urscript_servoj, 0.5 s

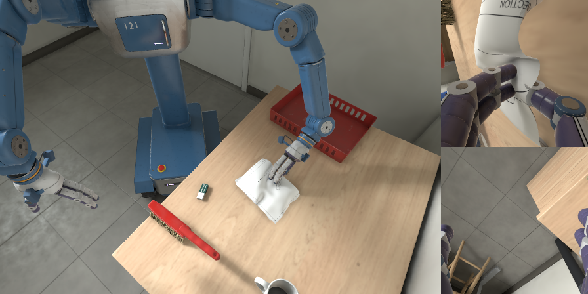R joints 123 0 64 0 -57 -90, 670 -225 199, 2 0 -100, 0 100 0, 126, tips 0 -75 146, 12 74 147, -12 74 147. L joints 101 43 69 58 -57 -148, 578 389 34, 44 -66 -60, -29 53 -80, 0, tips 0 8 147, 12 -5 148, -12 -5 148. Torso joints 590. Camera 996 153 799, -60 6 -80, 13 99 -2
servoj([2.1476, 0.0004, 1.1157, 0.0009, -0.9893, -1.5719]) # right
rq_move(0) # right
set_thumb([0.000, -0.075, 0.146]) # right
set_index([0.012, 0.074, 0.147]) # right
set_middle([-0.012, 0.074, 0.147]) # right
servoj([1.7605, 0.7590, 1.2086, 1.0174, -0.9864, -2.5881]) # left
rq_move(255) # left
set_thumb([0.000, 0.008, 0.147]) # left
set_index([0.012, -0.005, 0.148]) # left
set_middle([-0.012, -0.005, 0.148]) # left
set_torso([0.590])

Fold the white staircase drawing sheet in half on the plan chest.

servoj([2.1469, 0.0004, 1.1144, 0.0011, -0.9897, -1.5720]) # right
servoj([1.7822, 0.7587, 1.2255, 0.9731, -0.9407, -2.5319]) # left
set_thumb([0.000, 0.001, 0.144]) # left
set_index([0.012, 0.000, 0.146]) # left
set_middle([-0.012, 0.001, 0.146]) # left
